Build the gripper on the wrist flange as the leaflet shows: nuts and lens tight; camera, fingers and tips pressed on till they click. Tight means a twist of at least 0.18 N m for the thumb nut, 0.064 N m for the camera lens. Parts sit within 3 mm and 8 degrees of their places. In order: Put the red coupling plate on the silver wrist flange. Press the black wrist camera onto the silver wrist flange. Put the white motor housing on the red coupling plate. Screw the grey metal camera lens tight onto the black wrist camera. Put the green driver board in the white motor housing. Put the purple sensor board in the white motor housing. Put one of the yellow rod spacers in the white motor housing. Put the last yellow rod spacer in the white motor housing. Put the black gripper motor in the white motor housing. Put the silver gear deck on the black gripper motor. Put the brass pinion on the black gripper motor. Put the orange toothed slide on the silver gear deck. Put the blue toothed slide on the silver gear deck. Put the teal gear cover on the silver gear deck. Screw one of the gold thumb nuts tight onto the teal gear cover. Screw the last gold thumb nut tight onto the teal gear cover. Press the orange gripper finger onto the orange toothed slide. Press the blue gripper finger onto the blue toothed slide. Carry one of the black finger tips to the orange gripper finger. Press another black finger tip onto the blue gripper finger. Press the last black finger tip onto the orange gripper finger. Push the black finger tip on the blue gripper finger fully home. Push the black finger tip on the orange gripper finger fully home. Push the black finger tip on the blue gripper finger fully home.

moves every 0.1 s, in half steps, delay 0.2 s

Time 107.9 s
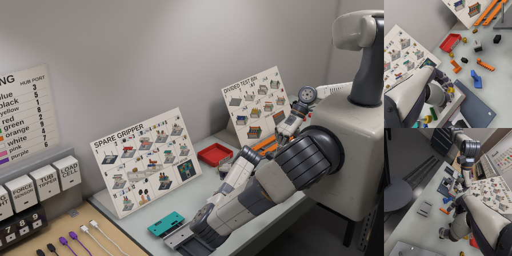C530 R597722598500600500422500437031t515515624i515578626m507543575r490540566l479539559e689653596 L543744568500600500541501409009t514466625i524441625m506443626r490457556l478459551e517702470

R431548532500554500500t501504500i501496499m500500499r500501500l501500500 L500496500t500502500i500498500m500498500
R407564543500570500500t500501500i500501500m499500500r500500501 L500494500t500504500i500496500m500496500
R392574549500582500500l500500501 L500480500t500510500i500490499m500488499r500501502l500501501
R392572549502582500500m500500501 L498462500i500489500m500487499r500503503l501503503
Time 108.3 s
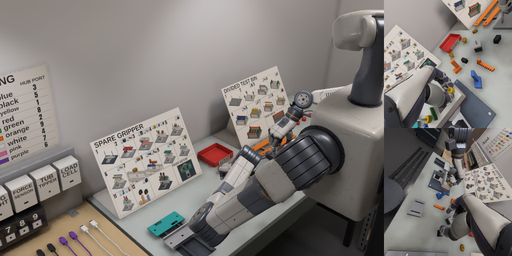C530 R588728602500600500410500457022t516520624i516572625m507543573r490541565l479539559e686656598 L543743568500600500541500409012t514467625i524439626m506441626r490457556l478459551e516701470

R413558539502568502500t500499500 L494440494500504500500t500506500i500494500m500492500r500501505l501502505
R437540528502548502500 L485430479500510500500r500501503
R467524515502526502500 L464438447500524500500m501501500r500500502
R486512506 L443458416498538500500r500500504l500500502
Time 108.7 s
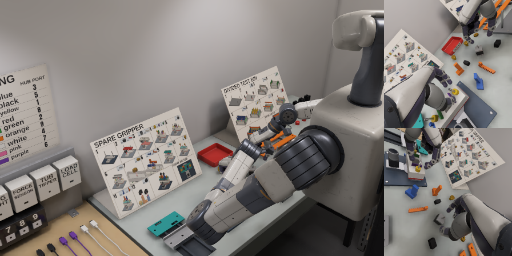C530 R570740611500600499400500504026t515519624i515575626m506543574r490540566l478539560e672667600 L542735567500600501539501408032t514476625i524430625m506429625r490459560l479461555e515700471

R498504500502504500500 L423476391498548500500e412436369
R498500498 L418484383500552500500l500500502e419418355
L416486381500554498500r500500502l500500502
L418488383500554498500
